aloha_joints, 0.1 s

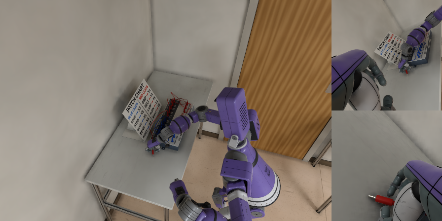R joints 91 29 -82 83 46 -54 40, 608 -55 12, 0 -2 -100, 92 38 0, 11, tips 18 29 106, 18 65 108, 6 43 74, -10 40 66. L joints 103 111 -41 106 145 -86 -40, 288 381 415, 16 -22 -96, -59 76 -27, 10, tips 18 -29 106, 18 -65 107, 6 -43 75, -10 -40 66. Torso joints 440. Base. Camera 158 894 1466, 25 -67 -70, -94 -34 -1
[1.791, 1.946, -0.719, 1.846, 2.536, -1.497, -0.703, 0.11, 0.018, -0.029, 0.106, 0.018, -0.065, 0.107, 0.006, -0.043, 0.075, -0.010, -0.040, 0.066, 1.588, 0.507, -1.438, 1.449, 0.802, -0.936, 0.702, 0.11, 0.018, 0.029, 0.106, 0.018, 0.065, 0.108, 0.006, 0.043, 0.074, -0.010, 0.040, 0.066, 0.440, 0.000, 0.000, 0.000]

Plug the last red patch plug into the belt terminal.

[1.791, 1.946, -0.720, 1.846, 2.536, -1.497, -0.703, 0.11, 0.017, -0.029, 0.106, 0.017, -0.065, 0.107, 0.006, -0.044, 0.074, -0.010, -0.041, 0.065, 1.588, 0.506, -1.438, 1.446, 0.802, -0.933, 0.700, 0.08, 0.018, 0.032, 0.106, 0.018, 0.062, 0.108, 0.006, 0.043, 0.074, -0.010, 0.040, 0.066, 0.440, 0.000, 0.000, 0.000]
